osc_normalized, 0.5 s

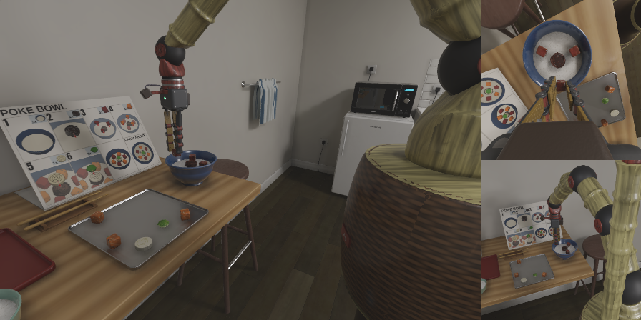R 686 -216 1004, 0 1 -100, -72 69 1, 21. Base. Camera 391 497 1242, 12 -93 -35, -99 -13 2

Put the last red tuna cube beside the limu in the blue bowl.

[0.004, -0.033, -0.031, -0.001, 0.007, -0.035, 0.72, 0.000, 0.000, 0.000]
